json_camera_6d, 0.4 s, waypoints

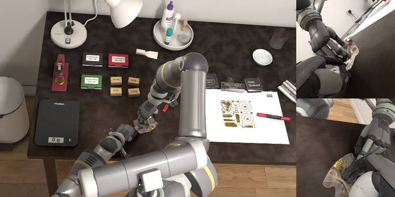R 11 92 1865, 11 45 89, -76 62 -22, 35, tips 12 15 104, 18 64 106, 3 63 105, -11 64 102, -23 65 92. L -73 161 1840, 9 27 96, -55 82 -18, 0, tips 27 -65 80, 24 -92 102, 5 -33 54, -8 -32 50, -18 -32 46. Camera 2360, 12 -56 -82
{"right": {"position": [0.011, 0.092, 1.865], "rotation": [0.646, 0.645, -0.408, -0.755, 0.619, -0.217], "gripper": 0.035, "thumb": [0.012, 0.015, 0.104], "index": [0.018, 0.064, 0.106], "middle": [0.003, 0.063, 0.105], "ring": [-0.011, 0.064, 0.102], "little": [-0.023, 0.065, 0.092]}, "left": {"position": [-0.073, 0.161, 1.840], "rotation": [0.831, 0.509, -0.223, -0.548, 0.817, -0.177], "gripper": 0.000, "thumb": [0.027, -0.065, 0.080], "index": [0.024, -0.092, 0.102], "middle": [0.005, -0.033, 0.054], "ring": [-0.008, -0.032, 0.050], "little": [-0.018, -0.032, 0.046]}}

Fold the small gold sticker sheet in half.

{"right": {"position": [0.011, 0.095, 1.867], "rotation": [0.647, 0.642, -0.411, -0.753, 0.621, -0.216], "gripper": 0.041, "thumb": [0.013, 0.015, 0.104], "index": [0.018, 0.067, 0.105], "middle": [0.003, 0.071, 0.107], "ring": [-0.011, 0.064, 0.102], "little": [-0.023, 0.065, 0.092]}, "left": {"position": [-0.074, 0.162, 1.842], "rotation": [0.831, 0.509, -0.223, -0.549, 0.817, -0.179], "gripper": 0.000, "thumb": [0.027, -0.066, 0.079], "index": [0.024, -0.092, 0.102], "middle": [0.004, -0.033, 0.054], "ring": [-0.008, -0.032, 0.049], "little": [-0.019, -0.031, 0.046]}}
